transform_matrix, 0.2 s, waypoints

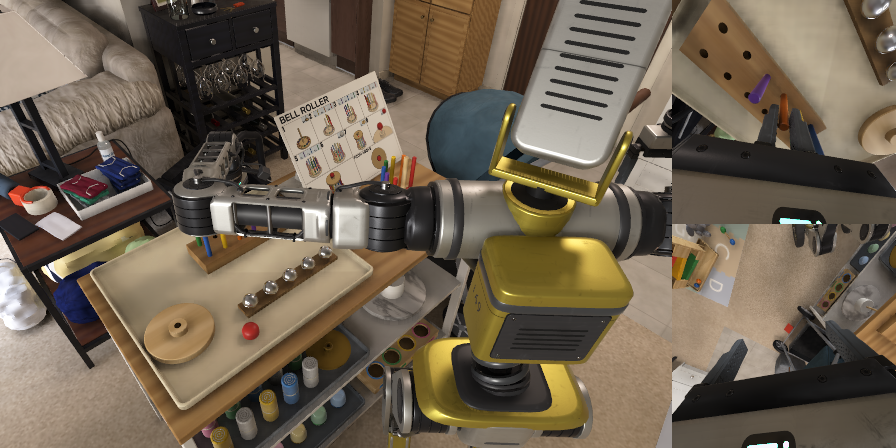R 298 -358 294, 0 0 -100, 0 100 0, 110. L 356 558 116, 0 0 -100, -99 15 0, 17. Base. Camera -483 281 858, 74 2 -67, 3 -100 0
right matrix: -1.000 0.000 0.000 0.298 0.000 1.000 0.000 -0.358 0.000 0.000 -1.000 0.294; gripper: 0.110
left matrix: -0.152 -0.988 -0.002 0.356 -0.988 0.152 -0.001 0.558 0.002 0.002 -1.000 0.116; gripper: 0.017
base: 0.000 0.000 0.000

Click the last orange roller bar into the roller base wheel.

left matrix: -0.152 -0.988 -0.001 0.356 -0.988 0.152 -0.001 0.558 0.002 0.001 -1.000 0.116; gripper: 0.000
